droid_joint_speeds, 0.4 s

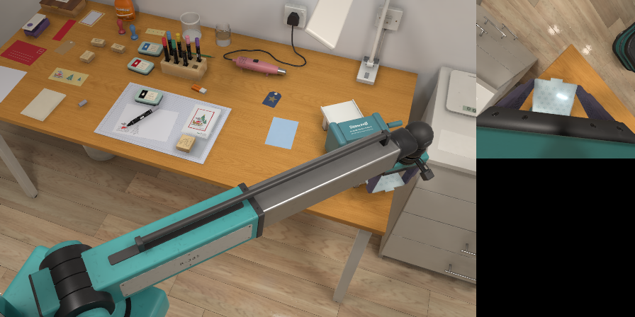R joints 41 87 367 7 -86 -78, 742 -565 843, 9 7 -99, -59 81 0, 109. Torso joints 632. Camera -168 -435 2036, 56 22 -80, 35 -94 -2

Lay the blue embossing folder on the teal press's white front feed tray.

[-0.02, -0.02, 0.004, 0.00, 0.02, 0.02, 0.22, 0.000]
